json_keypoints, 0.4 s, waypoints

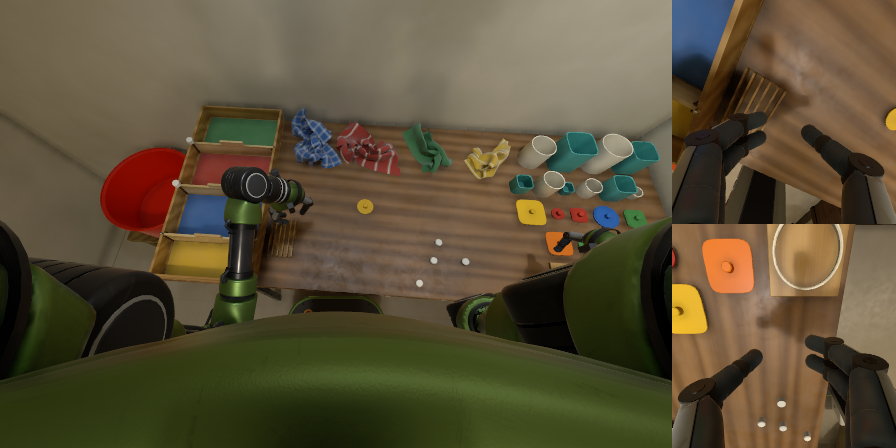R 259 -610 126, 0 0 -100, -100 -2 0, 45, tips 0 -32 146, 12 30 147, -12 30 147. L 394 122 122, 1 1 -100, 38 -93 -1, 36, tips 0 27 146, 12 -26 146, -12 -26 147. Base. Head 0 69. Camera 88 -1 837, 36 0 -93, 0 -100 0
{"right": {"points": [258.8, -610.6, 246.4, 291.4, -609.7, 126.4, 226.6, -610.8, 126.3], "thumb": [0.0, -31.6, 145.6], "index": [11.5, 30.2, 146.8], "middle": [-11.5, 30.2, 146.8]}, "left": {"points": [392.9, 120.9, 241.7, 404.2, 96.0, 121.6, 383.3, 147.8, 121.8], "thumb": [0.0, 27.1, 145.8], "index": [11.5, -25.9, 146.5], "middle": [-11.5, -26.0, 146.7]}, "base": [0.0, 0.0, 0.000], "head": [0.000, 1.200]}

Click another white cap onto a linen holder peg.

{"right": {"points": [258.7, -610.7, 246.3, 291.5, -609.8, 126.4, 226.4, -610.9, 126.3], "thumb": [0.0, -31.9, 145.6], "index": [11.5, 30.0, 146.7], "middle": [-11.5, 30.0, 146.7]}, "left": {"points": [321.2, -31.8, 221.4, 326.7, -58.8, 101.3, 316.7, -3.9, 101.5], "thumb": [0.0, 27.1, 145.7], "index": [11.5, -25.6, 146.4], "middle": [-11.5, -26.1, 146.7]}, "head": [0.000, 1.199]}
